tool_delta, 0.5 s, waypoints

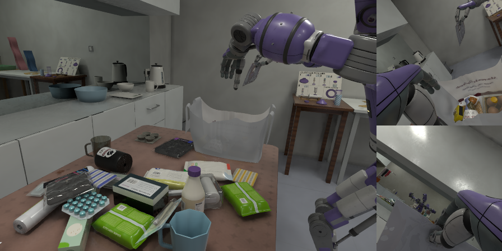R 396 60 1374, -74 64 18, -62 -77 15, 0, tips 19 37 125, 21 53 126, 5 47 125, -12 46 121. L 165 99 851, -2 97 26, 8 26 -96, 83, tips 15 2 125, 21 -96 125, 3 -96 125, -13 -96 122. Base. Camera 465, 1 31 95, 100 -4 0

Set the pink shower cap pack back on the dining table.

R500500500500500500500t499521492i499487494m500495498r500499500 L500500500500500500501t500499500i500500500m500500500r500500500 B512413592
